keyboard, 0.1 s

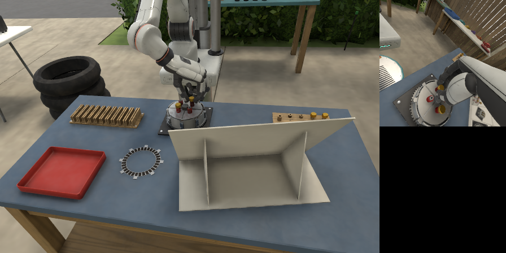R -30 533 819, -1 100 3, 99 0 16, 12, tips 21 49 176, 34 82 178, 9 82 178, -14 57 92, -30 56 83. Base. Camera 636, -4 64 77, 100 7 0

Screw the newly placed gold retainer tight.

> a1 w1 e11 x12 thumb 1 2 0 index 0 -1 0 middle 0 -2 -1 ring 0 0 -2 little 0 1 -2
